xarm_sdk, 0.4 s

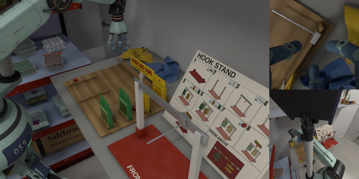R 252 626 126, 0 -1 -100, 69 72 -1, 46, tips 0 -31 146, 27 16 146, -27 16 146. Base. Camera 641 -471 672, -23 78 -58, 97 25 -4
arm.set_servo_cartesian([252.4, 625.9, 125.9, -179.6, 0.2, 136.4])
arm.set_gripper_position(276)
arm.move_thumb(0.0, -31.1, 146.4)
arm.move_index(26.8, 15.6, 146.3)
arm.move_middle(-26.8, 15.8, 146.4)
base.move(0.0, 0.0, 0.0)

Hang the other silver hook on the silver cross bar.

arm.set_servo_cartesian([252.0, 631.5, 102.4, -180.0, 0.0, 136.4])
arm.move_thumb(0.0, -31.6, 146.8)
arm.move_index(26.9, 15.6, 146.3)
arm.move_middle(-26.9, 15.8, 146.3)
base.move(-0.1, -0.1, 0.0)
